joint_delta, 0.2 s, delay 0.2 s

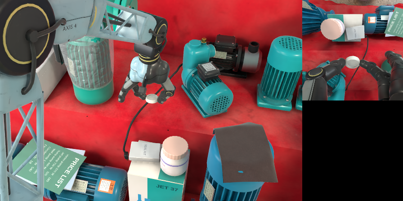R joints 12 11 -3 112 4 47 -105, 640 -141 206, 18 0 -98, 5 100 0, 35, tips 0 -30 176, 30 95 176, 0 28 178, -30 95 176. Torso joints 248. Camera -143 -318 906, 73 17 -67, 23 -97 0

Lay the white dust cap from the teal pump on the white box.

R532514527532517489313485t500512497i500501500m500481494r500501500
